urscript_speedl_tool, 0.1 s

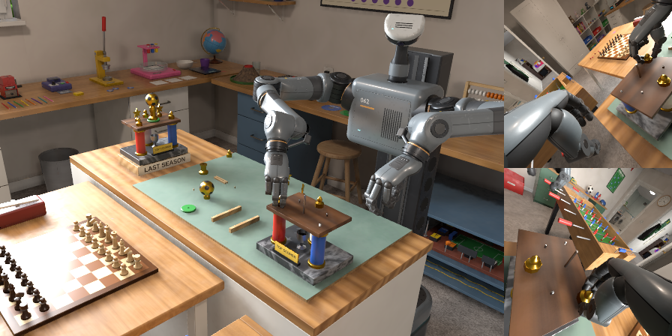R 93 625 1190, 0 100 -1, -9 -1 -100, 16, tips 17 30 123, 25 66 124, 6 59 124, -13 40 58. L 336 547 1020, 0 100 0, 89 0 46, 35, tips 17 -21 123, 26 -72 124, 6 -72 124, -13 -40 66. Base. Camera 799, 1 40 91, 100 -2 0

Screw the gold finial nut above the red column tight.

speedl(in_tool([-0.002, -0.004, 0.000, 0.03, 0.00, 1.78]), a=5) # right
rq_move(252) # right
set_thumb([0.000, 0.000, 0.000]) # right
set_index([0.000, 0.000, 0.000]) # right
set_middle([0.000, 0.000, 0.000]) # right
set_ring([-0.001, 0.010, -0.006]) # right
speedl(in_tool([0.000, 0.000, 0.000, 0.00, 0.00, 0.00]), a=5) # left
rq_move(163) # left
set_thumb([0.000, 0.000, 0.000]) # left
set_index([0.000, 0.000, 0.000]) # left
set_middle([0.000, 0.000, 0.000]) # left
set_ring([0.000, 0.000, 0.000]) # left
set_base([0.000, 0.000, 0.00])
